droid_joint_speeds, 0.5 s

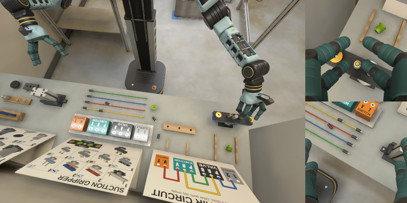R joints -12 35 22 131 59 -83 73, 447 -301 286, 58 34 -74, 50 -87 0, 112, tips 19 -66 131, 19 66 131, -19 66 131, -19 -66 131. L joints 19 43 12 57 40 -46 82, 561 656 167, 64 29 -71, 40 -92 -1, 15, tips 19 16 131, 19 -15 131, -19 -15 131, -19 15 131. Torso joints 831. Base. Camera 776 259 803, -33 -9 -94, -16 99 -4

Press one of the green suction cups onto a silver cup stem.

[0.00, 0.00, 0.00, 0.00, 0.00, 0.00, 0.00, 0.00, 0.000, 0.000, 0.000, 0.000, 0.000, 0.000, 0.000, 0.000, 0.000, 0.000, 0.000, 0.000, -0.07, 0.04, 0.04, 0.19, -0.03, -0.13, 0.11, 0.75, 0.000, 0.016, 0.000, 0.000, -0.017, 0.000, 0.000, -0.018, 0.000, 0.000, 0.017, 0.000, 0.000, 0.000, 0.000, 0.000]
